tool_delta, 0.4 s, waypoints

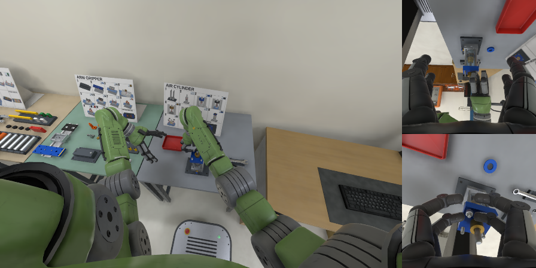R -41 690 403, 0 100 0, 98 0 18, 15, tips 18 -16 131, 18 15 131, -18 15 130, -18 -16 130. L -216 638 378, 64 76 -10, 15 0 99, 126, tips 18 74 147, 18 -74 147, -18 -74 147, -18 74 147. Base. Camera 839, 0 81 59, 100 0 0

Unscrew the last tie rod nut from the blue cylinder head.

R499505500500500529500t500500500i500500500m500501500r500500501 L500500500 B500500500
